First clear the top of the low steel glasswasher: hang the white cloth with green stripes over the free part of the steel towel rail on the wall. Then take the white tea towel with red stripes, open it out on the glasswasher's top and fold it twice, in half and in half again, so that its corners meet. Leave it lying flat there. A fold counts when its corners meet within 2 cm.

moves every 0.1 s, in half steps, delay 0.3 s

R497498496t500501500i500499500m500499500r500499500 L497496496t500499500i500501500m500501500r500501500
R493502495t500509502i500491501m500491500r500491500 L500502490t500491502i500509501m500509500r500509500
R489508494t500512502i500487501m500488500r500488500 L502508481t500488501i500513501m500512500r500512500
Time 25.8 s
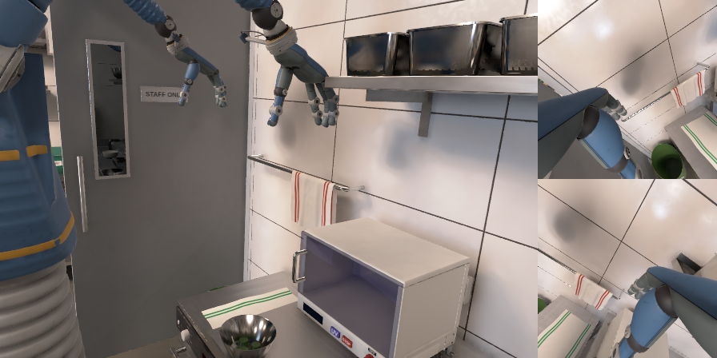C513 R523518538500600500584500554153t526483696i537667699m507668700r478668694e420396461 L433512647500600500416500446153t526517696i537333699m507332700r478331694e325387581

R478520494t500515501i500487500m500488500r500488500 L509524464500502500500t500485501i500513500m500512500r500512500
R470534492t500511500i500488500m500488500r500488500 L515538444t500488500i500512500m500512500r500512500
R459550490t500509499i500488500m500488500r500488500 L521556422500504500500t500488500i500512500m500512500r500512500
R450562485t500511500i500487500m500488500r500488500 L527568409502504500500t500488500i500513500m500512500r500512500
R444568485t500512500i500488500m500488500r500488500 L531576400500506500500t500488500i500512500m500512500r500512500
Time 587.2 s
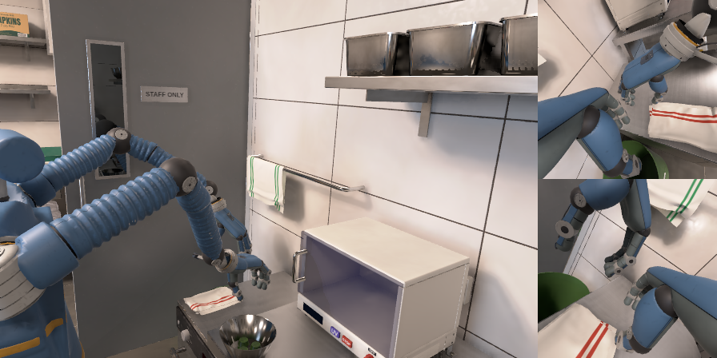C513 R487701605518597519565474572070t526527698i537623699m507623700r478623694e437558502 L461681634483599504404483521088t526482698i537368700m507368700r478368694e348553630

R499502496
R495502495
R495500493
R493500493
R494500491
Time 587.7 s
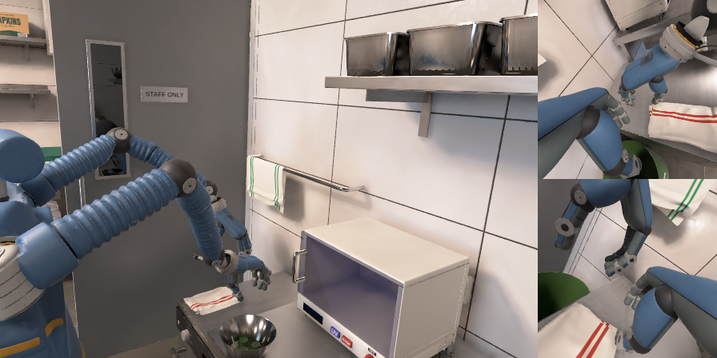C513 R487702605518597519565474572070t526527698i537623699m507623700r478623694e437559502 L461681634483599504404483521088t526482698i537368700m507368700r478368694e348553630

R495502493
R494500491
R493502493t500498500
R493500493
Rt500497500
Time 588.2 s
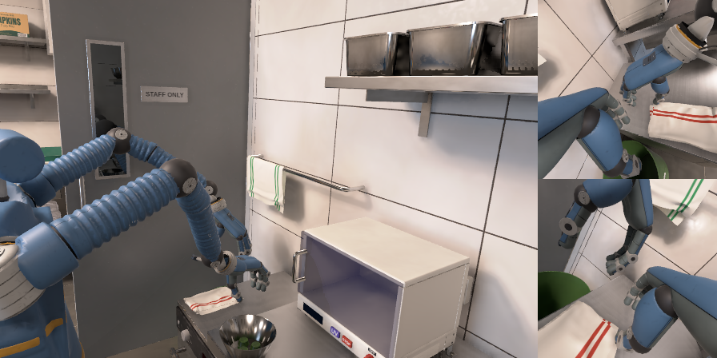C513 R486702604518597519565474572069t526528698i537623699m507623700r478623694e437559502 L461681634483599504404483521088t526482698i537368700m507368700r478368694e348554630

hold
Rt501496500
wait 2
R499502496
R502500500
R504500501
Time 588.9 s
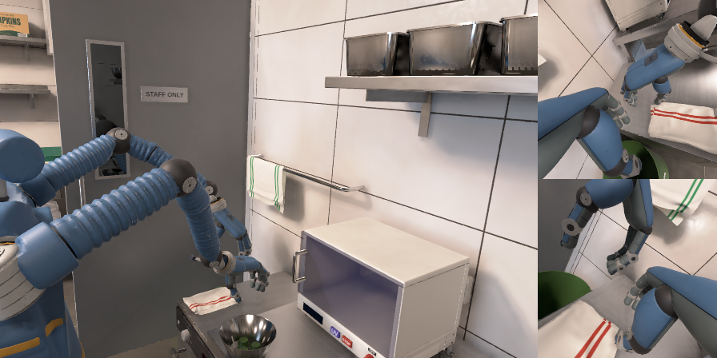C513 R485702604518597518565474572070t526527698i537623699m507623700r478623694e437558502 L461681634483599504404483521088t526482698i537368700m507368700r478368694e348554630

R507500503t500497501
R507500503t500498501
R507498503t500499501
R507498503
R507498503t500501500
hold
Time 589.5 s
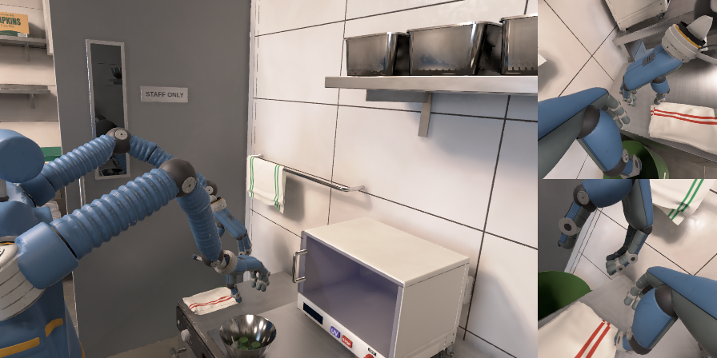C513 R487702605517597518565475572072t527525698i537623699m507623700r478623694e436559503 L461681634483599504404483521088t526482698i537368700m507368700r478368694e348554630

R502500500
Rt500501500
hold
Rt500501499
hold
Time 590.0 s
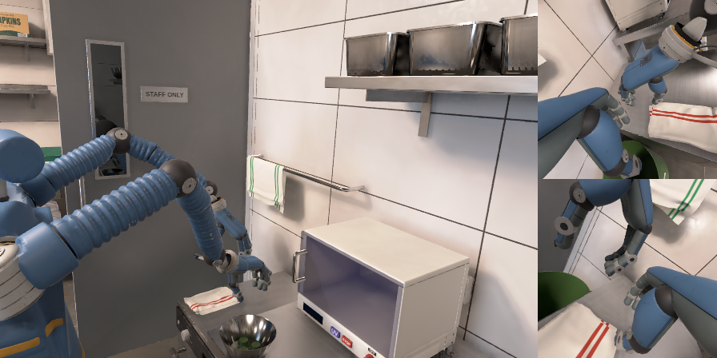C513 R488702605518597518565475572071t527526698i537623699m507623700r478623694e436559503 L461681634483599504404483521088t526482698i537368700m507368700r478368694e348554630

R500494498500500500500t499501499
R500490498
R499486496502500500500t499500500
R500484492t500500501
R500486488
R501490485
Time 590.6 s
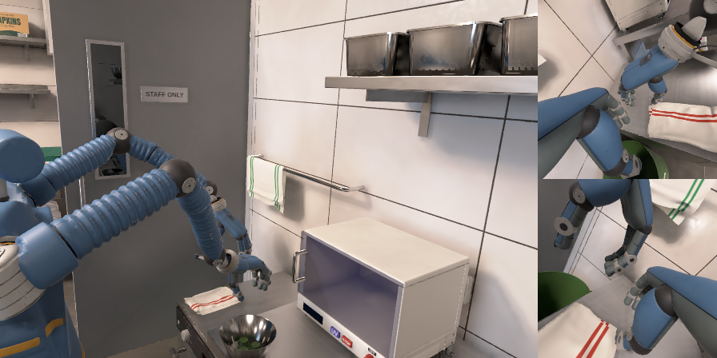C513 R488702606518597518565475572070t526527697i537623699m507623700r478623694e436559503 L461681634483599504404483521088t526482698i537368700m507368700r478368694e348553630

R500496488502500502500
hold
hold
R500496498500500500500
hold
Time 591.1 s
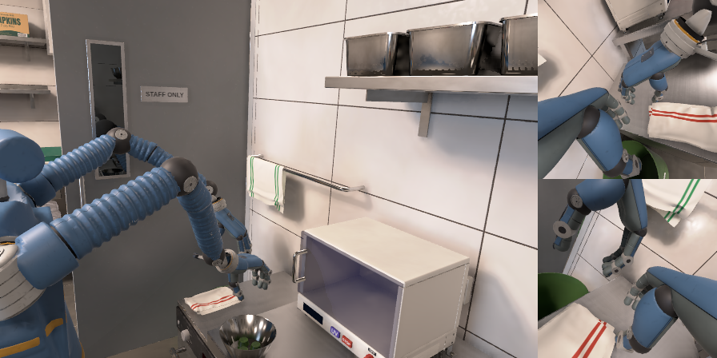C513 R488700604518596520565474571070t526527698i537623699m507623700r478623694e438557500 L461681634483599504404483521088t526482698i537368700m507368700r478368694e348553630

hold
R499498496
R499500496
R500502498
hold
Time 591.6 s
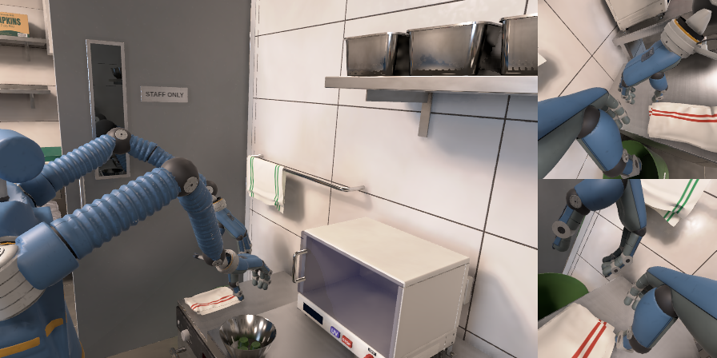C513 R488700604518596520565474571070t526527698i537623699m507623700r478623694e438557500 L461681634483599504404483521088t526482698i537368700m507368700r478368694e348553630

R500500498
hold
R502500498
R502500498
hold
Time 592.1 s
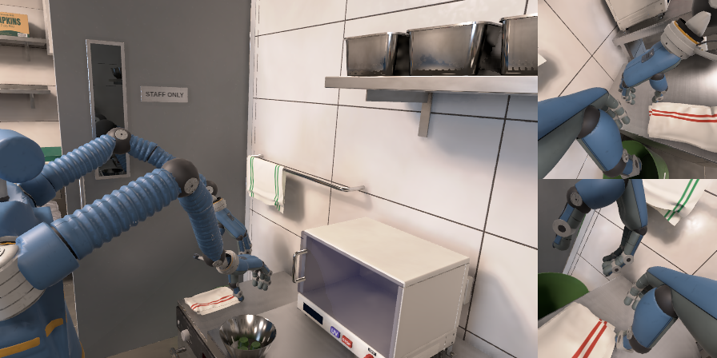C513 R488701604518596520565474571070t526527698i537623699m507623700r478623694e438558500 L461681634483599504404483521088t526482698i537368700m507368700r478368694e348553630

R500500498
R497500496
R495500495
R493500493
R493500493
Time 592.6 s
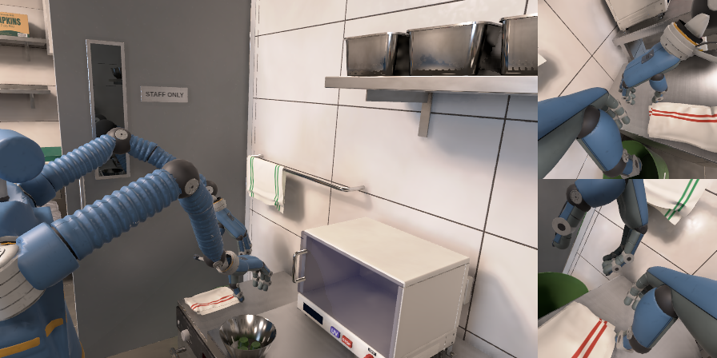C513 R488702604517596520565474571070t526527698i537623699m507623700r478623694e439559501 L461681634483599504404483521088t526482698i537368700m507368700r478368694e348553630

R493500493
R493502493
R493502493t500499500
R492502491
R493502493
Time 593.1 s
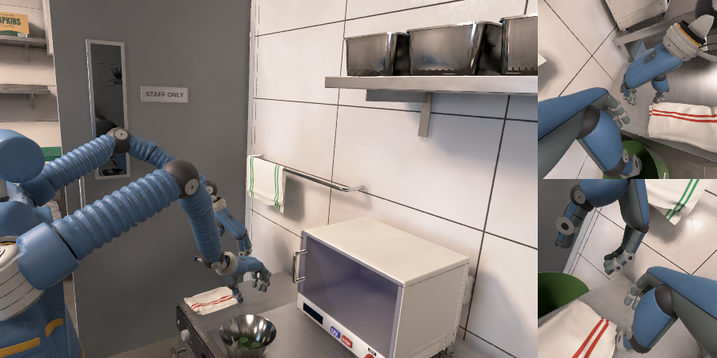C513 R487702603518596520565473571069t526528698i537623699m507623700r478623694e439559500 L461681634483599504404483521088t526482698i537368700m507368700r478368694e348553630

Rt500497500
hold
Rt501496500
hold
R497500496t501496500
R500500498t501496500
